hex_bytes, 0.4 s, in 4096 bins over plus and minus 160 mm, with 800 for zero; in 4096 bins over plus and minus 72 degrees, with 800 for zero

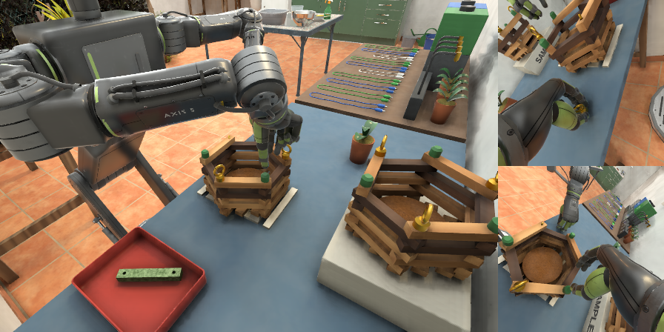R 34 319 440, -1 100 0, 39 1 92, 34, tips 15 22 125, 24 71 126, 7 72 126, -10 40 66, -21 39 60. L 17 467 710, -2 100 0, -23 0 97, 9, tips 16 -34 124, 24 -57 125, 6 -60 125, -10 -40 63, -21 -39 56. Base. Camera 482, -2 62 78, 100 3 0

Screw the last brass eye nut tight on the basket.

800800800800800800A3C80080080080080080080080080080080080080080080080F7F1652800800800FFF8008008008008008008008008008028057D07FA7FE7E4800800800
